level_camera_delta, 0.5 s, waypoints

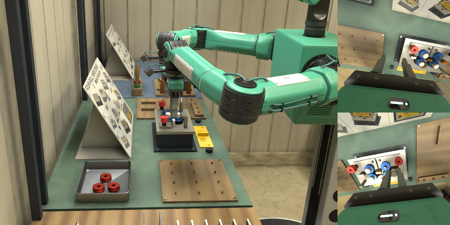R 4 482 1449, 0 100 0, -7 0 100, 19. L 29 472 1233, -1 100 0, -7 0 100, 48. Base. Camera 633, 1 36 93, 100 -3 0

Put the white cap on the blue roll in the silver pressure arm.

R501529467499500500481 L502500484500500500500 B500500500
